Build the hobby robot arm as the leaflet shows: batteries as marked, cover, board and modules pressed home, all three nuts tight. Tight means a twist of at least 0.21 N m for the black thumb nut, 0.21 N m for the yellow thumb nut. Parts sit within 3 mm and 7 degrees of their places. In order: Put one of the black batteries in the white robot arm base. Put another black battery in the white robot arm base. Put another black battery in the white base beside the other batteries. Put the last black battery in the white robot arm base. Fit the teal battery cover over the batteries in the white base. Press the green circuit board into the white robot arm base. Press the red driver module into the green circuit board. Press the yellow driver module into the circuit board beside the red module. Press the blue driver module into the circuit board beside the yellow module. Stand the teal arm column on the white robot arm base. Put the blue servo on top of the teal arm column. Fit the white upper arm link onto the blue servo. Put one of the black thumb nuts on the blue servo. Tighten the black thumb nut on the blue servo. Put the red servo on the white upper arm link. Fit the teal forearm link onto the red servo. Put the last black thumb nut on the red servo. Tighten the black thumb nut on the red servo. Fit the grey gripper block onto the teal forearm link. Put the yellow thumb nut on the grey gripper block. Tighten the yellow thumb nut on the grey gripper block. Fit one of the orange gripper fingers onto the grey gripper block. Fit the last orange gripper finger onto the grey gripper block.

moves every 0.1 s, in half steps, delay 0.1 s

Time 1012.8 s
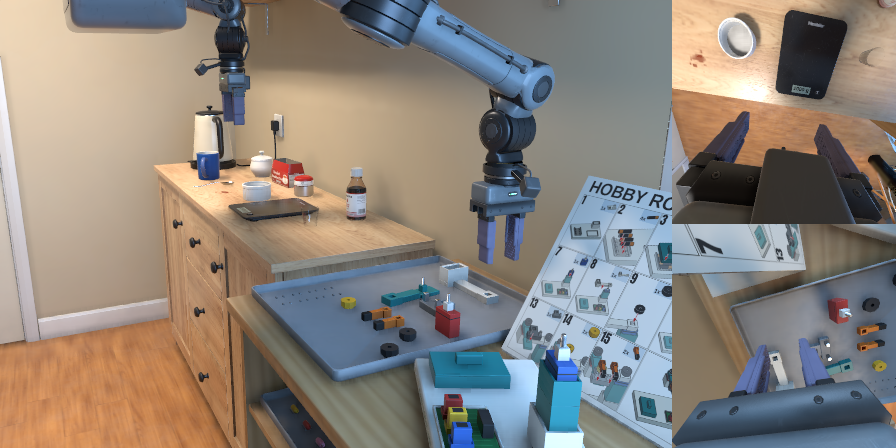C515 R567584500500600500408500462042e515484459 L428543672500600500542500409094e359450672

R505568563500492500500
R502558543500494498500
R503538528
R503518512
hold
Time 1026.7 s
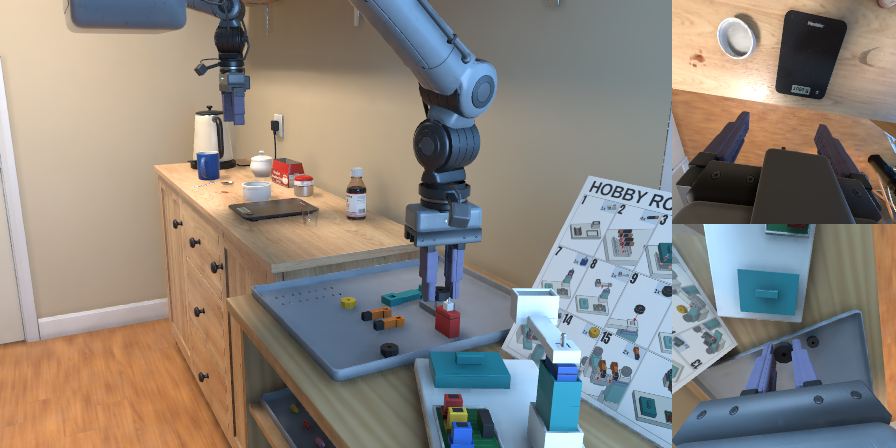C515 R536581452500600501403500475025e492464414 L428543672500600500542500409094e359449671

R535434413500482500500
R532442418498482500500
R531460425498482500500
R529478425500484500500
R533492416500482500500
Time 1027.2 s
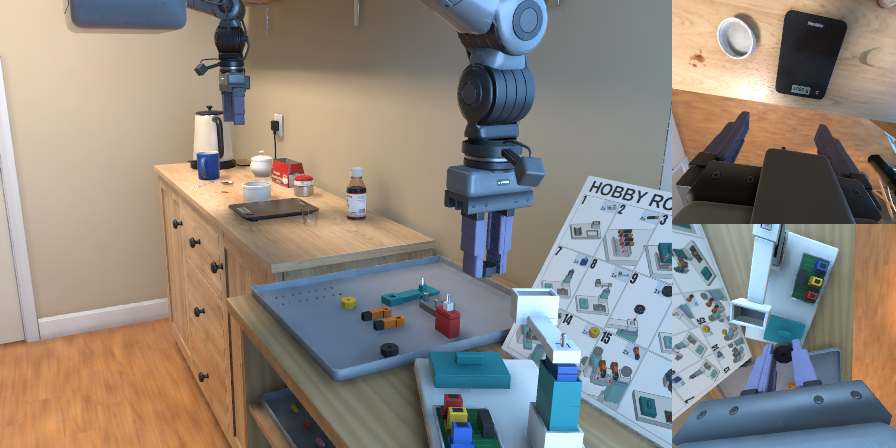C515 R545564429500600500410500457025e486456408 L428543672500600500542500409094e359450672

R540502400498478500500
R542506399500478500500
R537508407500480500500e531516527
R528506429498484499500
R522502454498490499500
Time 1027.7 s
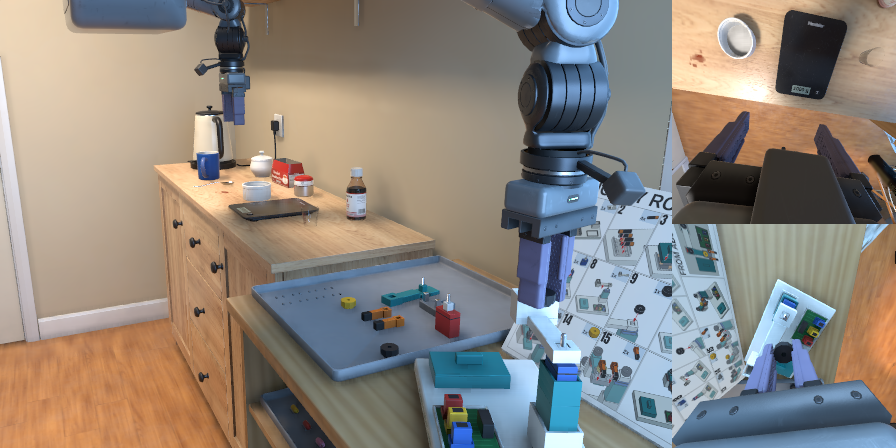C515 R554564403499600501419500441025e491460413 L428543672500600500542500409094e359450671

R507504478498494500500
R502502493
hold
hold
hold
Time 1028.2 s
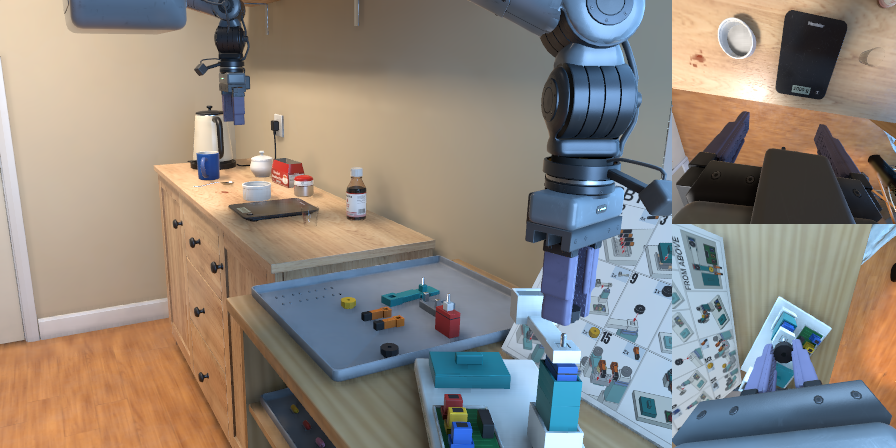C515 R557565397500600500422500437025e494461415 L428543672500600500542500409094e359450672

R500504500
R500510500500502498500
R500512502
R500512500
R502512500
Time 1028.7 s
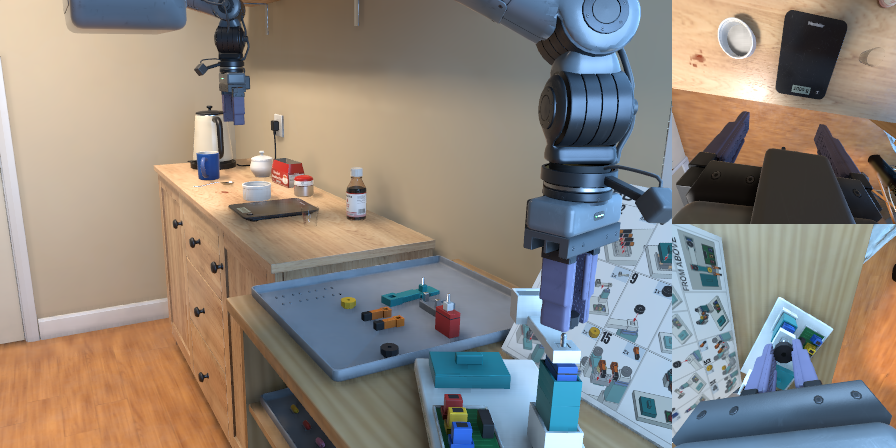C515 R557567397500600500422500437025e494462415 L428543672500600500542500409094e359450672

R500512500
R499512502
R500510500
R500510500
R500510500
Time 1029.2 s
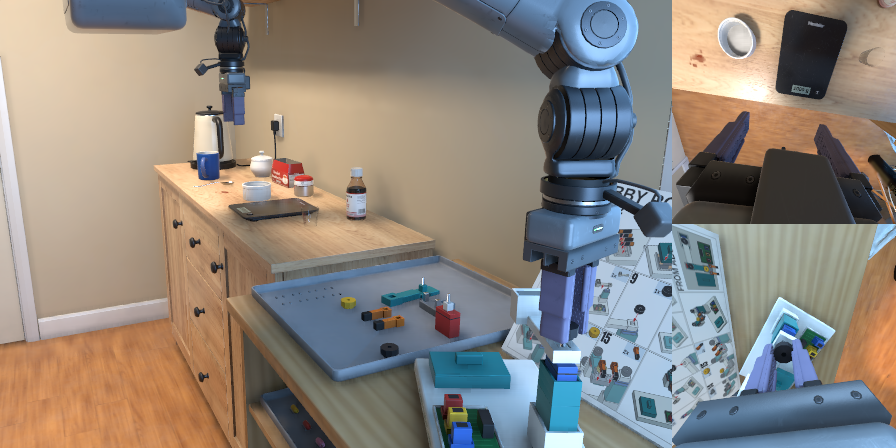C515 R557570397500600500422500437025e495464417 L428543672500600500542500409094e359450672

R500508500
R500504500
hold
hold
R500502500502550500500
R500502500502598500500
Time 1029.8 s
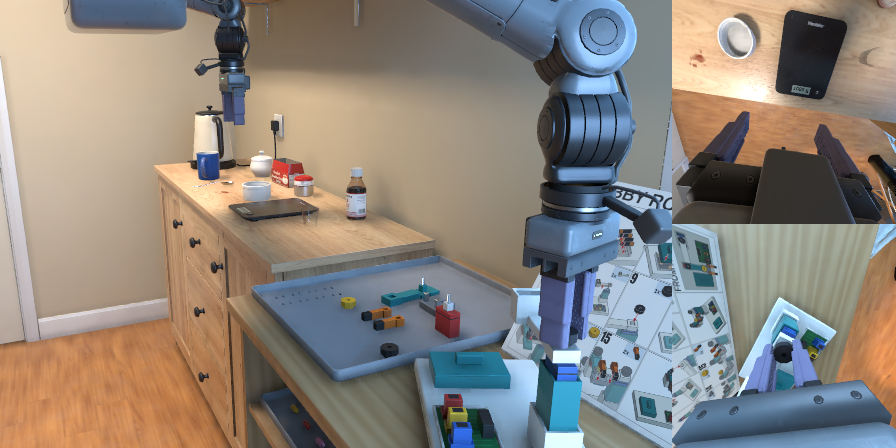C515 R557571397500600500422500438025e496464417 L428543672500600500542500409094e359450672

R500502500500612500500
R500502500500614500500
R500502500500616500500
R500502500500616500500
R500502500500614500500
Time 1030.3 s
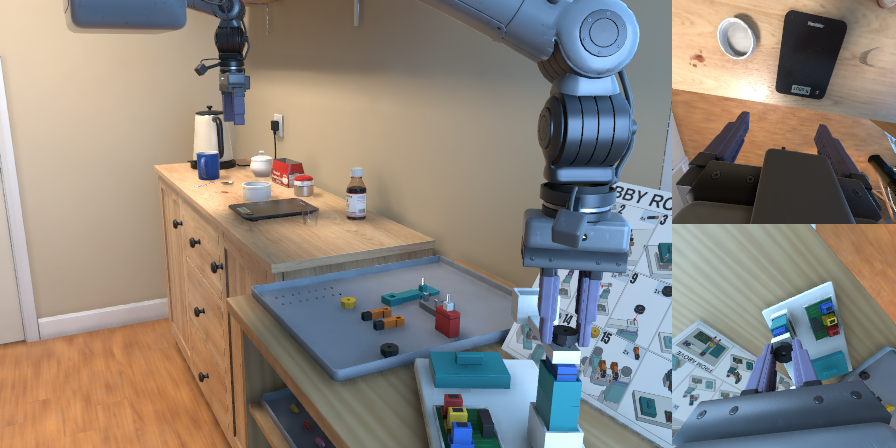C515 R557571397501600500406501535025e495467417 L428543672500600500542500409094e359450672

R500502500500614500500
R500502500500616500500
R500502500500616500500
R500502500500614500500
R500502500500614500500
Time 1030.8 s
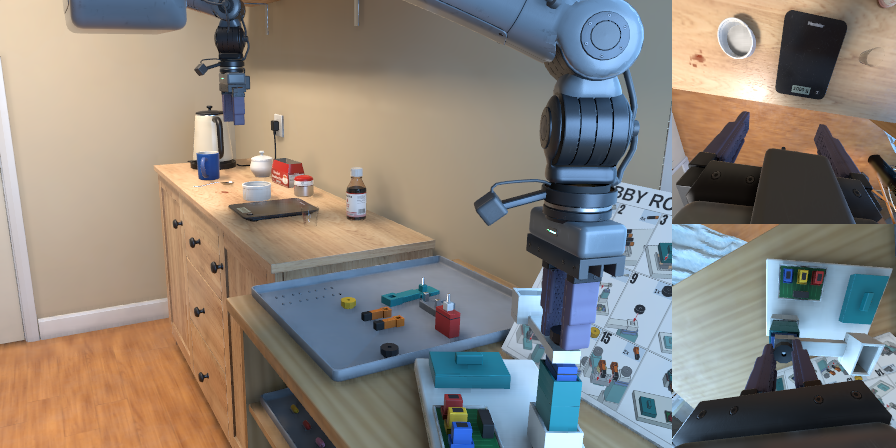C515 R558571397500600499488501599025e495470418 L428543672500600500542500409094e359450672

R498502500500616500500
R498502500500616498500e500502498
R498502500500614500500
R498502500502606500500
R498502500500566500500
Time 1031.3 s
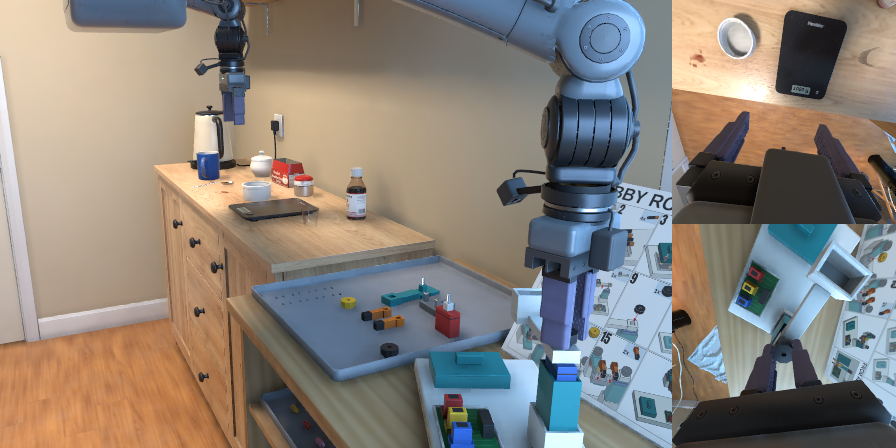C515 R558571397500600499583501556025e495472419 L428543672500600500542500409094e359449671

R498500500500522500500
hold
hold
R500502500500500500511
hold
hold
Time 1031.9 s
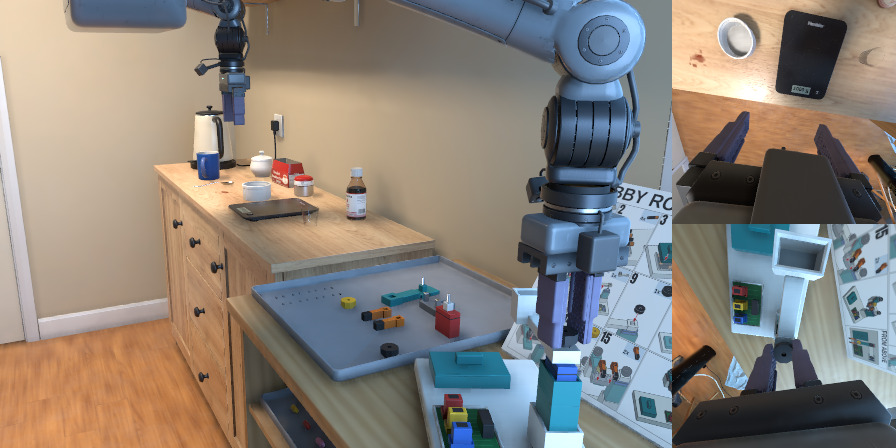C515 R557571397500600500596500529025e494472419 L428543672500600500542500409094e359449672

hold
hold
hold
R500498500500492500500
R500498500500454500500
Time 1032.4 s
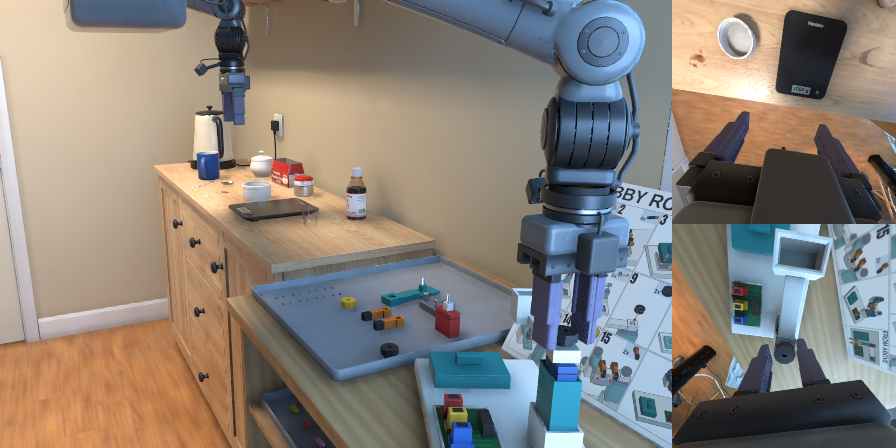C515 R557572397500600500595500530036e494473419 L428543672500600500542500409094e359450672

R500498502500414500500
R500498502500396500500
R500500500500392500500
R502500500500392500500
R500500498498394500500
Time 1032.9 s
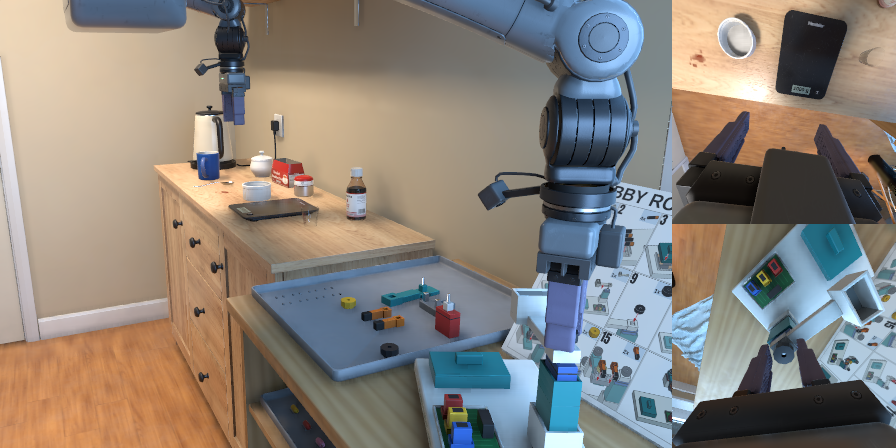C515 R557571397500600500540500592036e494471418 L428543672500600500542500409094e359449672

R500500500500392500500
R500500500500392500500
R500500502500392500500
R500500500498392500500
R500500500500392500500
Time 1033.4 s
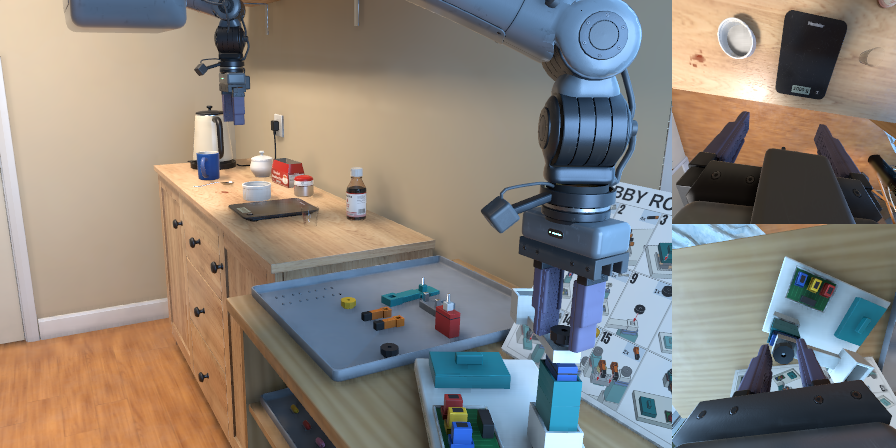C515 R557571397500600500442500582036e494469418 L428543672500600500542500409094e359449672

R500500500500394500500
R500500498500394500500
R500500500500392500500e504486499
R500500500500392500500
R500498500500392500500
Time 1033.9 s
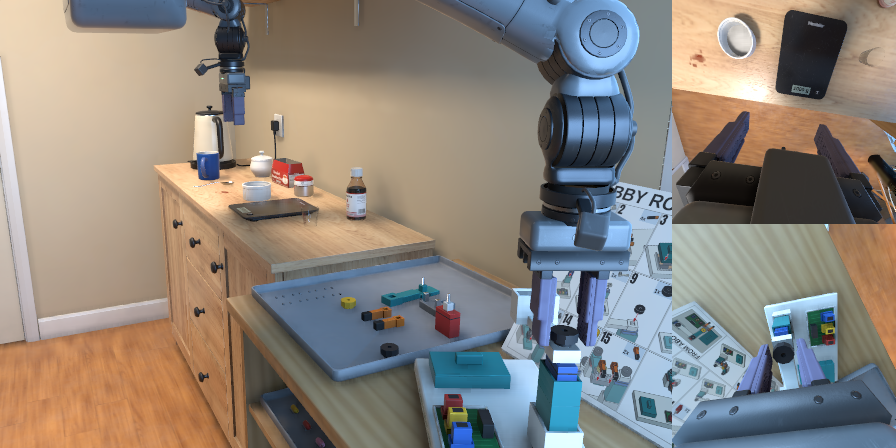C515 R557571397500600500400500492036e495466418 L428543672500600500542500409094e359450672

R500500502500392500500
R500500500500392500500
R500500500500392500500
R500500500500394498500
R500500500500394500500
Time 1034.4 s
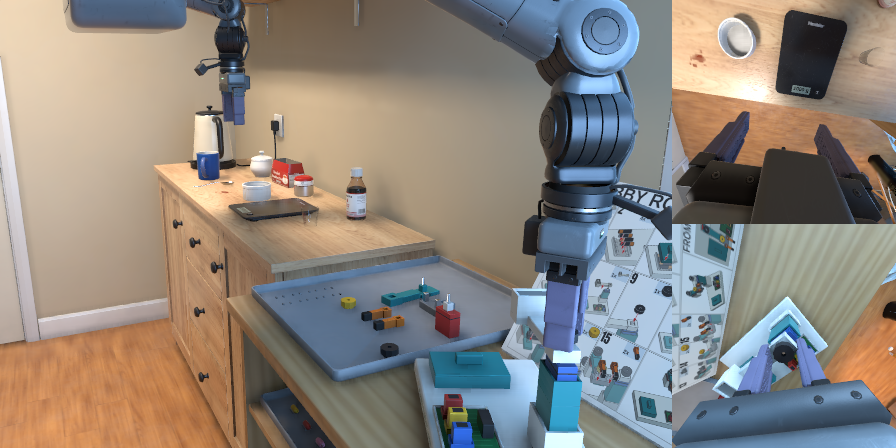C515 R557571397500600501456501410036e496465418 L428543672500600500542500409094e359450672

R500500500500392500500
R502500501500392500500
R500500498500394500500
R500500500500394500500
R500500500500392500500
